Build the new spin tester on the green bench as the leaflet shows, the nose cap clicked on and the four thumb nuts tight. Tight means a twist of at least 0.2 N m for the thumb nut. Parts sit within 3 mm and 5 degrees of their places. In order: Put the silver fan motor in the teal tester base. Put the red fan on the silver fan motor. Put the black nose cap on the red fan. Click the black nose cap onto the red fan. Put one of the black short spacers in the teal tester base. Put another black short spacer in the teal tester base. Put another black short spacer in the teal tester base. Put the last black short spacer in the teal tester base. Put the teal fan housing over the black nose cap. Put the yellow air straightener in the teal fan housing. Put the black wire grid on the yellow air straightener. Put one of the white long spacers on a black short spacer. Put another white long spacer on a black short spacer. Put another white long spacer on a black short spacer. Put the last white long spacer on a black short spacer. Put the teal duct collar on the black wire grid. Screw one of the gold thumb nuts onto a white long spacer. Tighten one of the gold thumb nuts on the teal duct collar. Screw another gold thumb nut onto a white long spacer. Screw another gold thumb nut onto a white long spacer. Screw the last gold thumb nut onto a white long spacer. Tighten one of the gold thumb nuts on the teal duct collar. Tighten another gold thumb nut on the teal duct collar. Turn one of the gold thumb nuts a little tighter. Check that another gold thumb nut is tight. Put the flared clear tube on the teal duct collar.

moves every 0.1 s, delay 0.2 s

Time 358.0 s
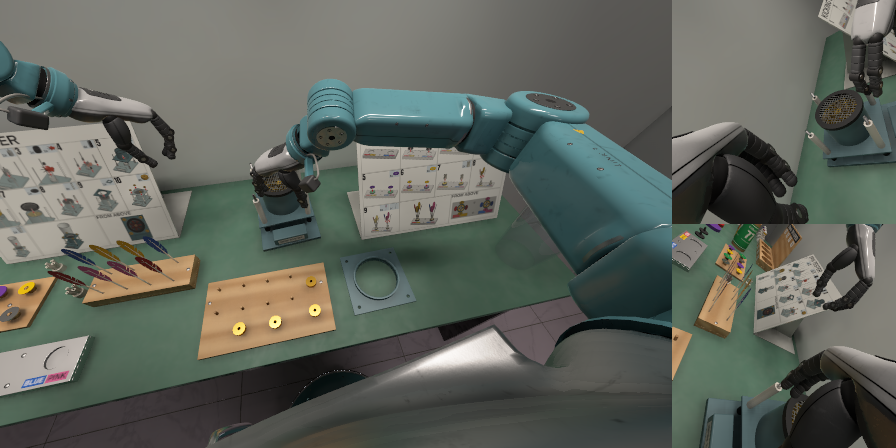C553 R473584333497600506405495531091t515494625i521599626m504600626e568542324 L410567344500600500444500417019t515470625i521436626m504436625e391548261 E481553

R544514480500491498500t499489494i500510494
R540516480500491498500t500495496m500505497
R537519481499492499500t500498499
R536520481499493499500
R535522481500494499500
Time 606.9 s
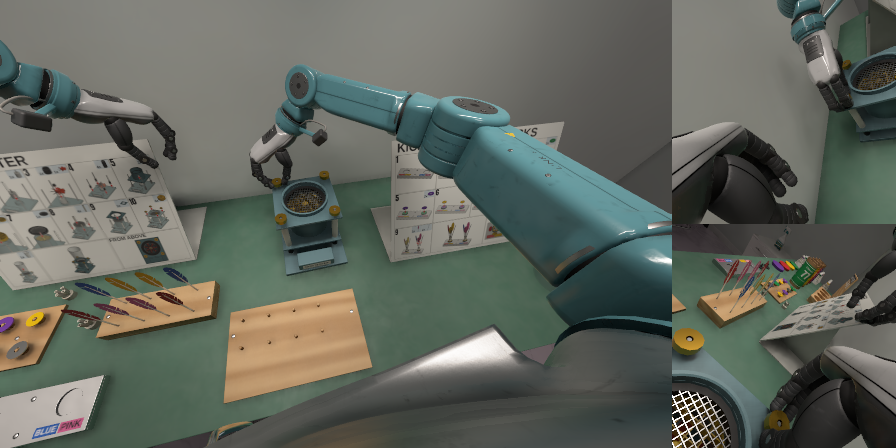C553 R462592354500600500402500478017t515528624i521560625m504561626e545543324 L410568344500600500444500417019t515470625i521436626m504436625e391548261 E481553

R500500500500530500500e514485502
R500500500500529501500
R500500501500529501500
R500500501500529500500
R500500500500529500500
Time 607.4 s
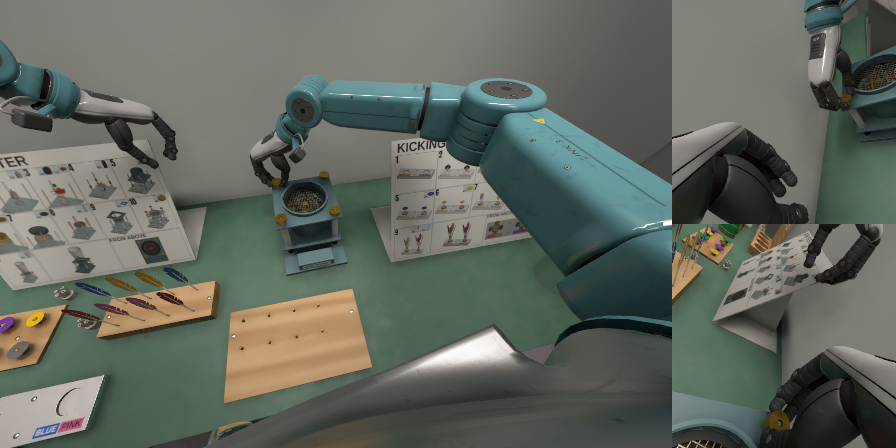C553 R462592354501600501403501524017t515529624i522560625m504561626e553538325 L410568344500600500444500417019t515470625i521436626m504436625e391548261 E481553

R500500500500529500500
R500500500500530500500
R500500500500530500500e484494498
R500500500500529500500
R500500500500529499500
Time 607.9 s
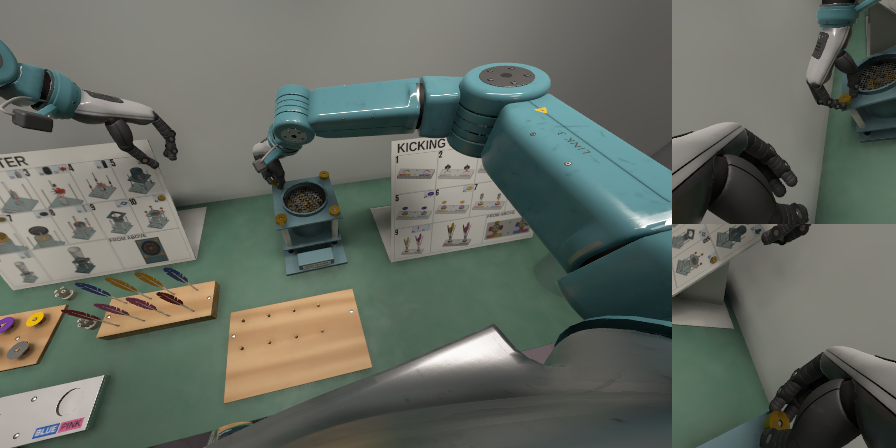C553 R462592354500600500432500574017t515529624i522560625m504561626e550534325 L410568344500600500444500417019t515470625i521436626m504436625e391548261 E481553

R500500500500529499500
R500500500500529500500
R501500499500529500500e475499494
R500500499500529500500t503515496
R500500499500529499500
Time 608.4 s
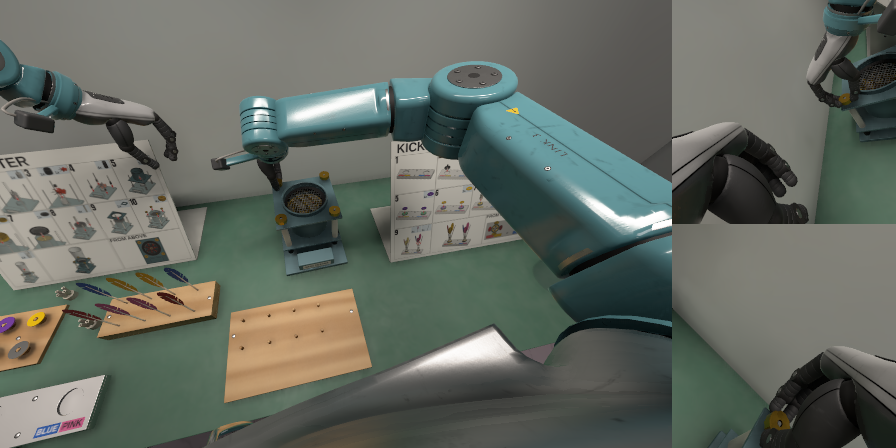C553 R462592354500600500479500598017t515529624i522560625m504561626e540534323 L410569345500600500444500417019t515470625i521436626m504436625e391548261 E481553

R500500499500530500500
R500500499500529500500
R500500499500529500500e471510487
R500500499500528500500
R500500499499524500500
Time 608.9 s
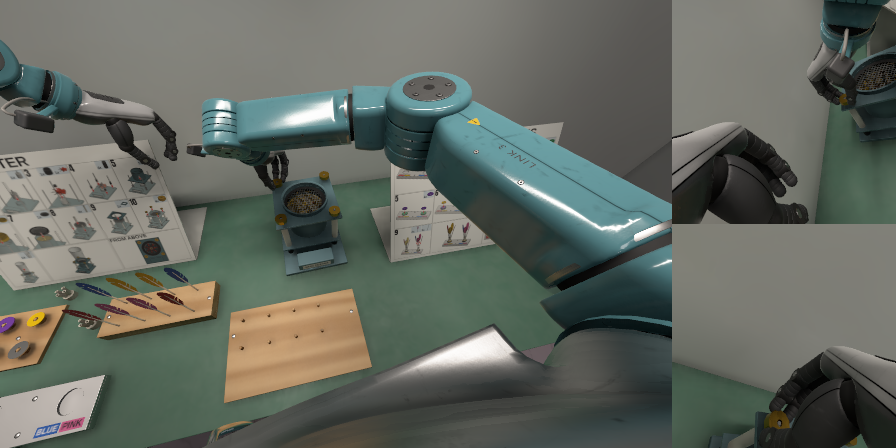C553 R462592355500600501527499596016t516529624i522560625m504561626e526535318 L410568345500600500444500417019t515470625i521436626m504436625e391548261 E481553

R499500498499519500500
R499500498500514500500
R499500498500510499500
hold
hold
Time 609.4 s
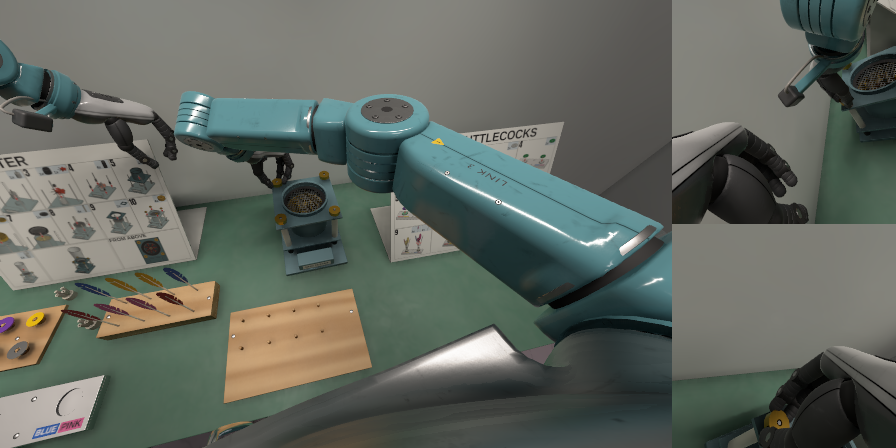C553 R462592355500600501566500575016t516530624i522560625m504561626e514538311 L410568344500600500444500417019t515470625i521436626m504436625e391548261 E481553

hold
Rt500509497i499494498m500494497
Rt500502500i500499500m500499500
Rt500499500i500501500m500501500
Rt500499500i500501500m500501500
Rt500498500i500501500m500502500
Rt500497500i500502500m500502500
Rt500495500i500506500m500508499
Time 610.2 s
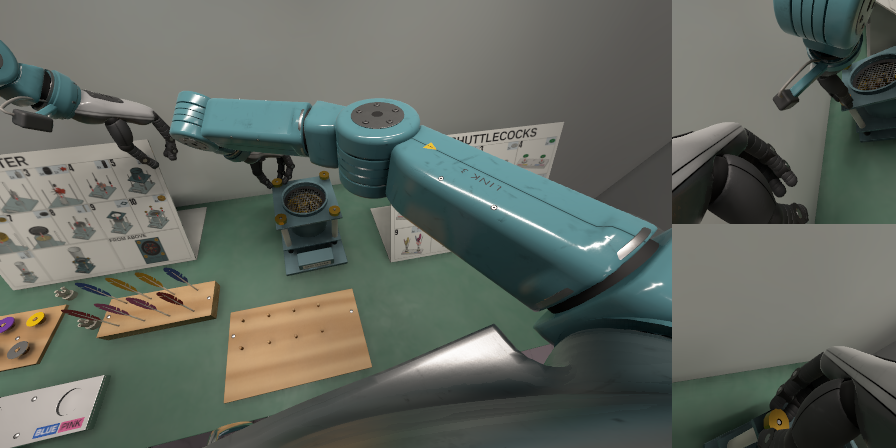C553 R462592355501600501570499572020t516528624i522563625m504564627e512538309 L410568344500600500444500417019t515470625i521436626m504436625e391548261 E481553

Rt499497500i499507500
Rm501504499
Ri499502500
Rm500499500
Rm500499500
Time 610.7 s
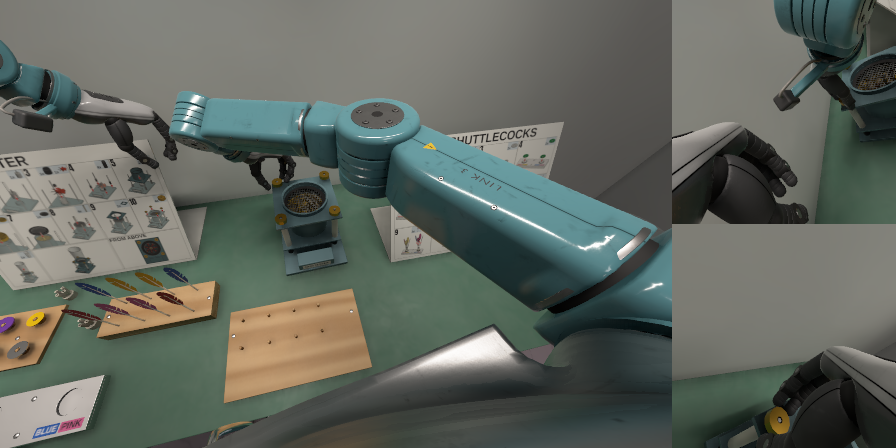C553 R462592354501600500569499572032t515524624i521570626m504571625e512539309 L410568344500600500444500417019t515470625i521436626m504436625e391548261 E481553

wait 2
R501499500500498500500
R501497500500494500500
R500496501500488501500
R500496500500482500500
R500498500500471500500
R500500500500461500500
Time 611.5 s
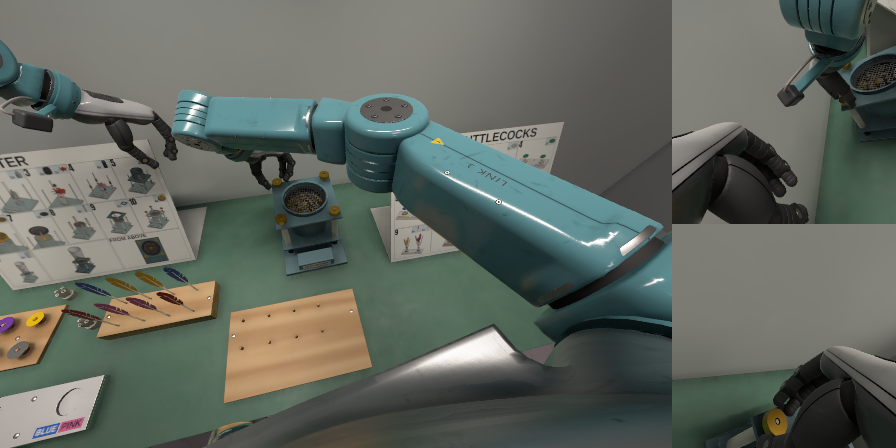C553 R462591354500600500563500578032t515524624i521570626m504570625e515538312 L410568344500600500444500417019t515470625i521436626m504436625e391548261 E481553

R501500499499456500500e544493519
R500500499499455500500
R500500499499455500500
R500501499499455500500e539499510
R500500500500455500500
